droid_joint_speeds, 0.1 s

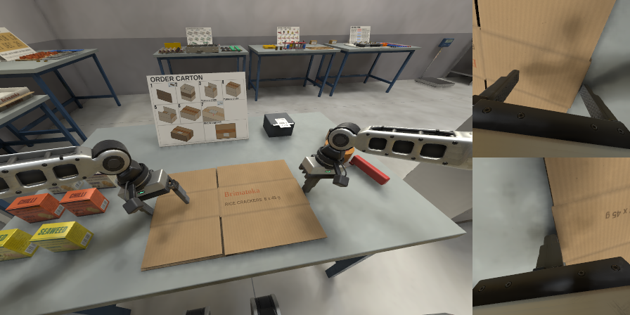R joints 86 66 -104 104 92 -67 35, 412 -291 19, -1 18 -98, -2 98 18, 0. L joints 85 52 -102 110 90 -62 58, 406 158 29, 0 -27 -96, -2 96 -27, 110. Torso joints 332. Base. Head -8 42. Camera 123 -12 452, 74 -10 -67, -14 -99 0

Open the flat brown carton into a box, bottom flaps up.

[-0.01, -0.06, 0.01, 0.02, -0.02, 0.01, 0.08, 1.00, -0.01, -0.02, 0.00, 0.00, -0.02, 0.01, 0.03, 0.00, 0.000, 0.000, 0.000, 0.00, 0.00, 0.00]
